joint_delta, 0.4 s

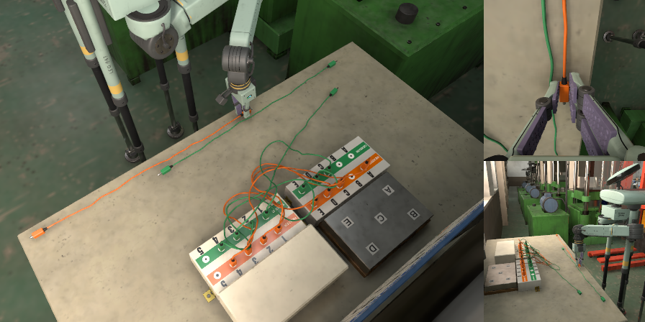R joints -95 104 84 143 82 88 42, 495 140 23, 0 12 -99, -100 0 0, 13. Torso joints 619. Base. Camera 1114 -344 1009, -41 32 -86, 60 80 1

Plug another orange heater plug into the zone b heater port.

R499501495499496502501487
